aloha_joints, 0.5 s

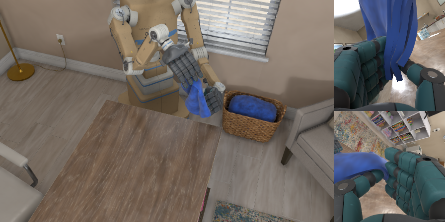R joints 71 21 91 25 -95 35, 775 -134 1153, 82 24 -53, 58 -28 77, 0, tips 0 -24 177, 43 2 183, 14 2 183, -14 2 183, -43 2 183. L joints 43 2 56 123 -43 -56, 776 -35 914, 59 -73 34, -51 -66 -55, 9, tips 0 25 181, 43 -10 184, 14 -10 184, -14 -10 184, -43 -10 184. Torso joints 367. Camera 1728 -751 2145, -61 31 -73, 45 89 0
[0.750, 0.034, 0.972, 2.138, -0.755, -0.971, 0.06, 0.000, 0.025, 0.181, 0.043, -0.010, 0.184, 0.014, -0.010, 0.184, -0.014, -0.010, 0.184, -0.043, -0.010, 0.184, 1.241, 0.361, 1.594, 0.433, -1.663, 0.612, 0.00, 0.000, -0.024, 0.177, 0.043, 0.002, 0.183, 0.014, 0.002, 0.183, -0.014, 0.002, 0.183, -0.043, 0.002, 0.183, 0.367]

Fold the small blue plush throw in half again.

[0.748, 0.038, 0.946, 2.162, -0.771, -1.002, 0.00, 0.000, 0.020, 0.180, 0.043, -0.007, 0.183, 0.014, -0.007, 0.183, -0.014, -0.007, 0.183, -0.043, -0.007, 0.183, 1.242, 0.362, 1.595, 0.434, -1.663, 0.615, 0.00, 0.000, -0.008, 0.171, 0.043, -0.007, 0.179, 0.014, -0.007, 0.179, -0.014, -0.007, 0.179, -0.043, -0.007, 0.179, 0.367]
